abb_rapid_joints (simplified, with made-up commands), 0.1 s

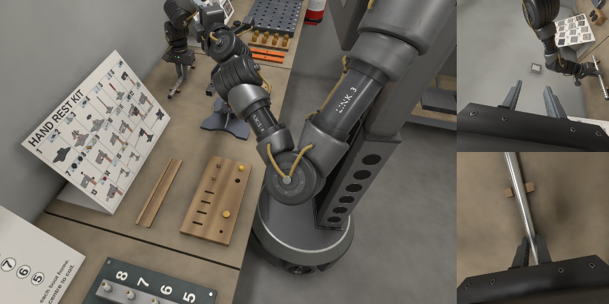R joints 66 4 -130 25 -47 23 -131, 615 -250 19, 0 0 -100, 98 -18 0, 15. L joints 24 33 -41 128 -21 -18 -41, 477 18 414, 50 -87 0, 0 0 -100, 45. Torso joints 939. Base. Camera 329 781 771, 5 -64 -77, -100 -9 1
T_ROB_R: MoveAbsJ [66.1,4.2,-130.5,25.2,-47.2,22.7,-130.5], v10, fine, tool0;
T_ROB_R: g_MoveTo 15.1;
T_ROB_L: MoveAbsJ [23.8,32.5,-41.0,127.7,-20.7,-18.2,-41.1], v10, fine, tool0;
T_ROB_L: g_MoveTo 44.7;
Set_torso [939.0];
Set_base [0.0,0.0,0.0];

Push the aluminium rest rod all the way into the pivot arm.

T_ROB_R: MoveAbsJ [66.7,4.8,-129.7,26.6,-47.7,21.9,-130.6], v60, fine, tool0;
T_ROB_R: g_MoveTo 0.1;
Set_base [0.2,0.0,0.0];
